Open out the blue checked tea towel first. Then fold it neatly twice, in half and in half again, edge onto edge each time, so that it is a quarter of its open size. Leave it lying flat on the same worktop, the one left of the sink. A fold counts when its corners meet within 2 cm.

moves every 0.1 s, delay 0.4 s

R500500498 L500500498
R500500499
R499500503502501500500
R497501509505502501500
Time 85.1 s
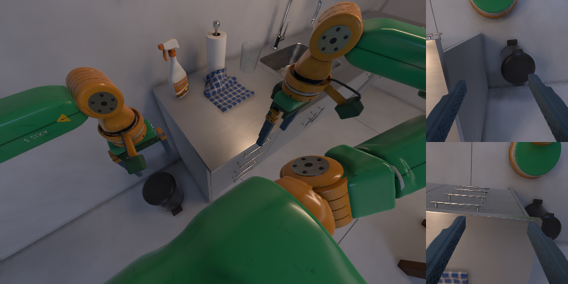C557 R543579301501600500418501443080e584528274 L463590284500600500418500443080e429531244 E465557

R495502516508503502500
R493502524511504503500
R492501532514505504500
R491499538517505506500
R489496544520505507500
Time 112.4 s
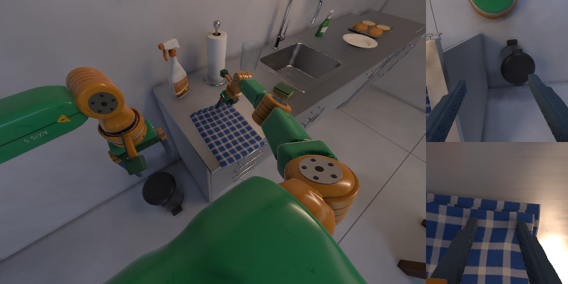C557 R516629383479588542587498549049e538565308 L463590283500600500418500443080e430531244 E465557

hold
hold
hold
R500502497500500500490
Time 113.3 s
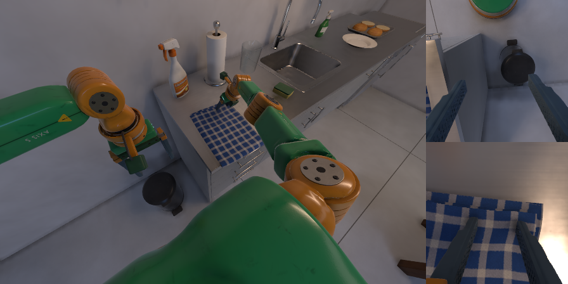C557 R516631383478588542587498549043e533564309 L463590284500600500418500443080e430531245 E465557

R500501496499500501490
R500502497499500500503
hold
R500501496500500500490
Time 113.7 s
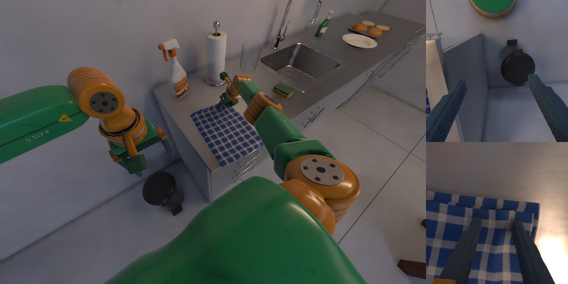C557 R516631383478588542587498550031e533564309 L463590284500600500418500443080e430531245 E465557

R500501497499500500490
R500501497499500500497
R500501497500500500504
hold
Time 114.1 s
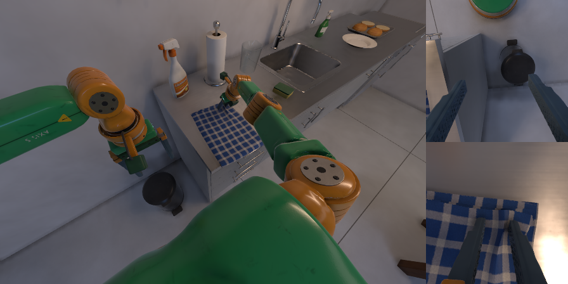C557 R516631383478588542587498550030e533564309 L463590284500600500418500443080e430531245 E465557

R500501497500500500490
R500501497499500500490
R501501497499500500496
hold
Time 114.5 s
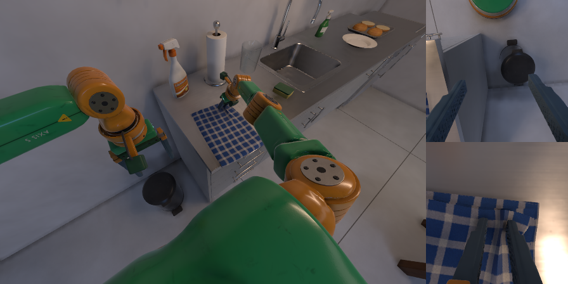C557 R516631383478588542587498550024e533564309 L463590284500600500418500443080e430531245 E465557

R500501497
hold
R500501497500500500495
R500501497500500500495
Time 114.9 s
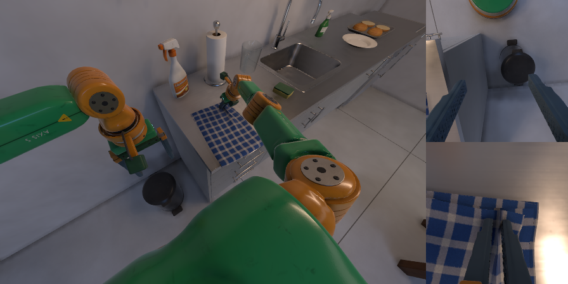C557 R516631383478588541587499550011e532564309 L463590284500600500418500443080e430531245 E465557

hold
hold
hold
hold
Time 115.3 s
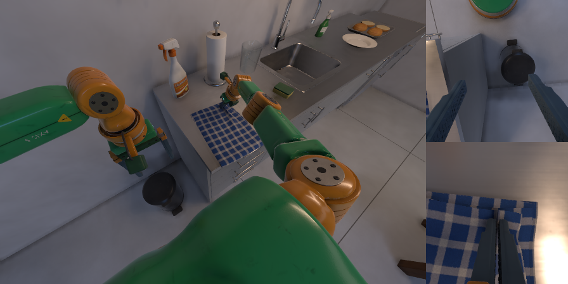C557 R516631383478588542587498550003e532564309 L463590284500600500418500443080e430531245 E465557

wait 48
R500499497 L499498499
R500492497e501492500 L499491499e500490500
R500483497500501500495e501484500 L500483499e500481500
R500476496e501478500 L500478498e500477501
R501476495500500500500e500478500 L500478497e500478501
R501481495e499483500 L500483497e500483501
Re499491500 L500491498
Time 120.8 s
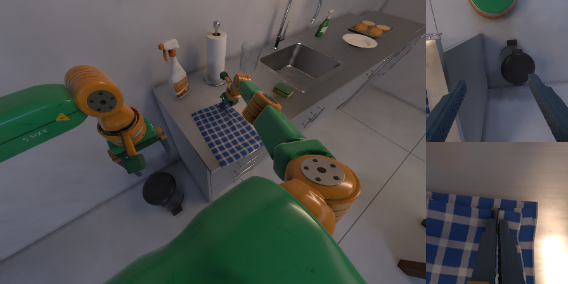C558 R516631383478588541587498550003e532564309 L463590284500600500418500443080e430530244 E465557

hold
hold
R500498497
hold
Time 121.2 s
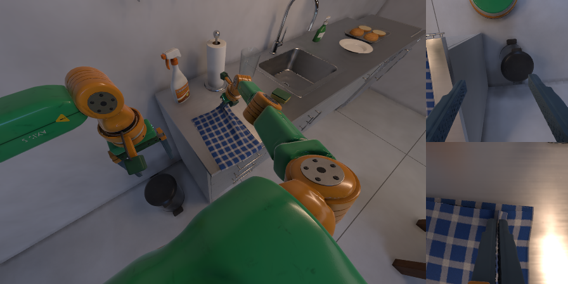C557 R516631383478588541587499549002e533563308 L463590283500600500418500443080e430529244 E465557

hold
hold
hold
R500492497502501501500e524507499 L494500496500495500500
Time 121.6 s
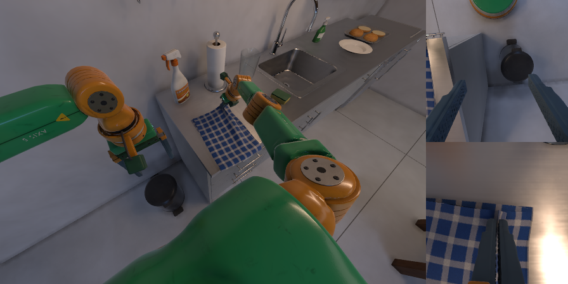C558 R516631383478588541587499549002e532564308 L463590283500600500418500443080e430530244 E465557

R500486494e540510494 L489500494501490500500
R501483489503501502500e540506495 L487499492501488501495
R501478488504501503500e535500494 L483499490501484501500
R501472488504502503500e531495494 L476499488501479501497
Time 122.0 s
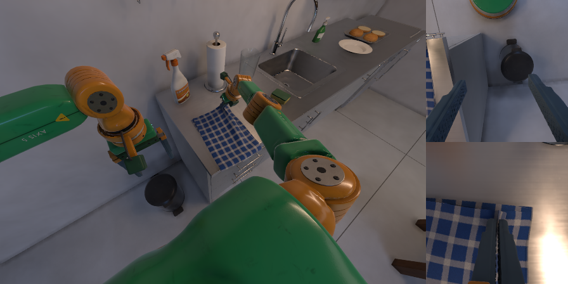C558 R516631383478588541587499549002e532564308 L463590283500600500418500443080e430530244 E465557

R500467487505502503500 L471499487501475501500
R500463487506502504500 L468498486502472501496
R501461487506502504500 L467498485502471501500
R501459488506503505500 L468498485502470502497
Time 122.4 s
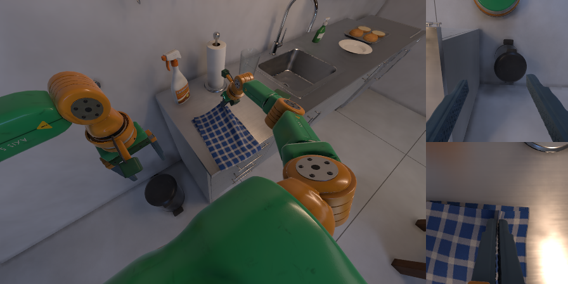C558 R516625381477586546588498548002e549567306 L458590281499600501429501429075e425530240 E465557

R500457488507502505500 L470499485502470502500
R500456488508501505500 L471499486503471502497
R499454489509501504500 L472499487504473502500
R498452489510501505500 L474500488504474502497
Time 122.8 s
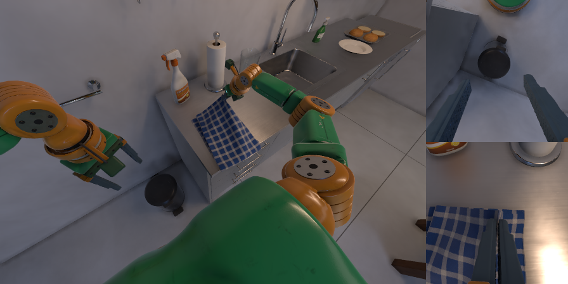C557 R516610376475581554589499545002e562562303 L445589276498600504461503408068e418529230 E465557

R497447488511499506500 L475500488506475503500
R496443488513498506500 L475500488509477504497
R495438487514498507500 L475500488511479504500
R494434487516497508500 L476500488513480503496
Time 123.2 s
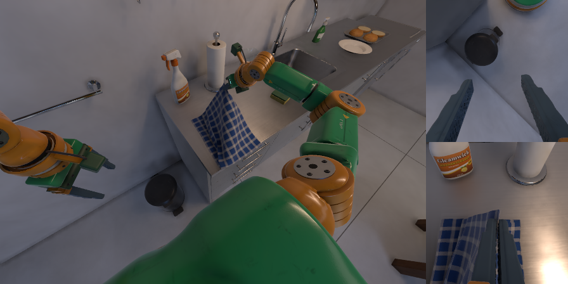C557 R516592372471572563591499542002e570556299 L433589271494600507502507400062e414529221 E465557

R493431486517496509500 L476500489516481503500
R492430486517496509500 L478500490518482502500
R492431486517495509500 L481500491519484500500
R491432485517495510500 L485500492520486498496
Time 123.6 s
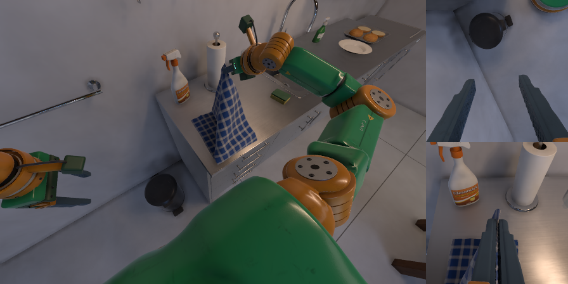C557 R515569367464558574590500544002e576549295 L423589267487598516534520408056e410531210 E465557

R490434485516495510500 L489500494520487496500
R489437484515495509500 L493500496520489494500
R488440484514494509500e486500513 L497500498520491492500
R487443483514493509500e484497514 L500501499520492489496
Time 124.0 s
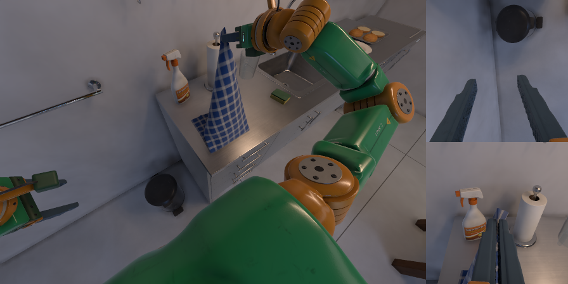C557 R512542362454535582587499549002e578546293 L414589263479591536556542428052e410538193 E465557

R486445481513492509500e480495515 L502501499520494486500
R485446479512491509500 L503500498520497484500e526522470
R483447479511491509500 L504500498520500482500
R482449478511490510500 L504500498520501480500
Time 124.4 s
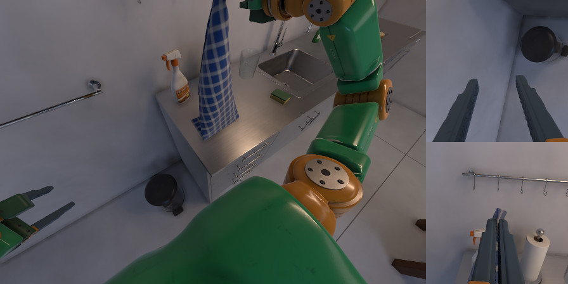C557 R507517356445512583583500555002e573546298 L410589262478578558570554453048e415548177 E465557

R480450477511489510500 L503500498518503479500
R479451476510488510500 L502500498517504479496e511518496
R478452474510487511500 L503499499517506480500
R478453473509486511500 L505499499517508481500
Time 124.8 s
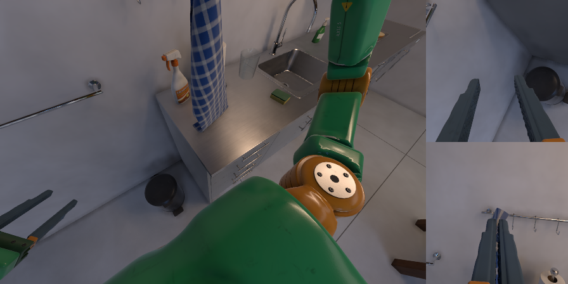C557 R500495348435493576576500565002e564543304 L411589262491562578583547472044e425556165 E465557

R480459475508488510500 L506499499515507485500
R483467478506490509500 L509497499512507490500e496505505
R486473480505490509500 L509498498510506492500e482475504
R486474481505490508500 L508500498509505493497e470455510
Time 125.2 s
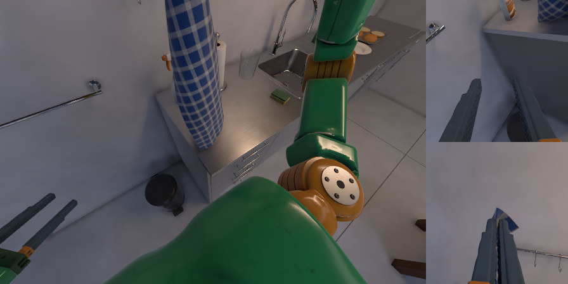C557 R491476339426475563565500576002e554537308 L412589262511539591594527477040e431564163 E465557

R482472477505488509500 L508502501511505492497e464457524
R476469472505485510500 L510502504514505491500e464472538
R472466468505483511500 L511501505517504490500
R467462463504480513500 L515502505518504489500
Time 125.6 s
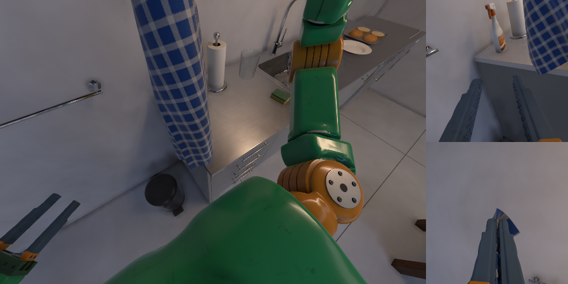C557 R483462331421461548552500585002e545533309 L415589261527518595594515471040e429565165 E465557

R466461459504478514500 L519503505519505488500e483523552
R469465461503480513500 L519503505517506489500e494532540
R477473469501485511500 L517502503514505491500
R490485482500491506500 L511501500507503495500
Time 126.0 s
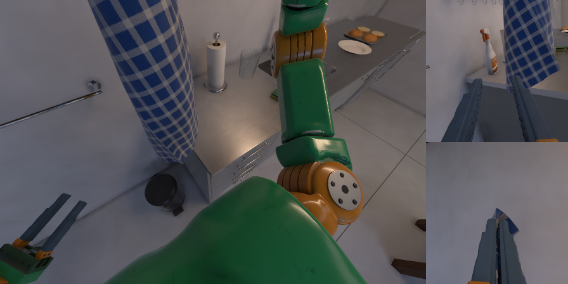C557 R473449320419449530535500594002e535528308 L419590262535496594593508465037e415552178 E465557

R500495493
hold
R504500500500500501500
hold
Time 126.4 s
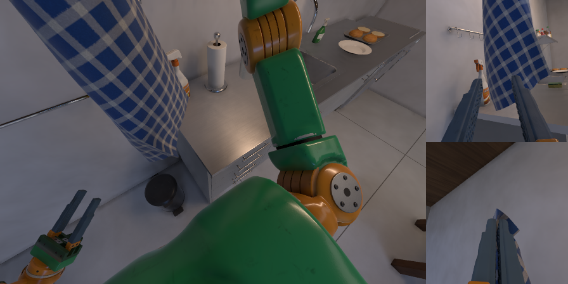C557 R460435306424435506508500600002e521522302 L426591264539468586592503460037e411563195 E465557

hold
hold
hold
R504500499 L503499499
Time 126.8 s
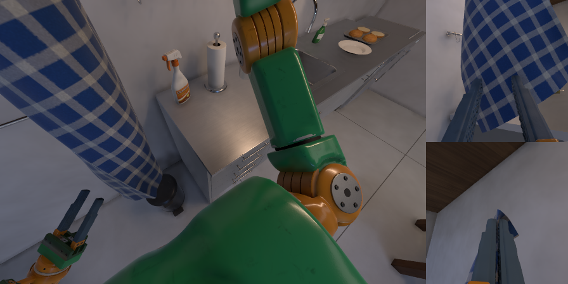C557 R459434304426433504505500600002e519522301 L427591264539466585591502459037e411564197 E465557

R505500500
hold
hold
hold
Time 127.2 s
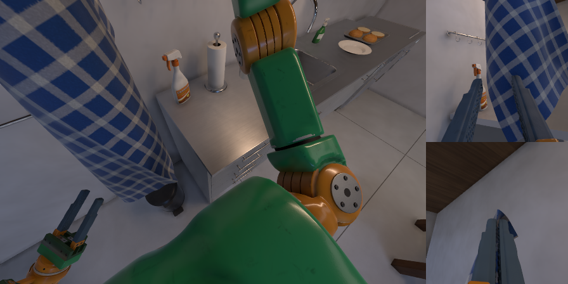C557 R459434304426433504505500600002e520522301 L427592264539466585591502459037e411564197 E465557

hold
E503497
E521480
E552451
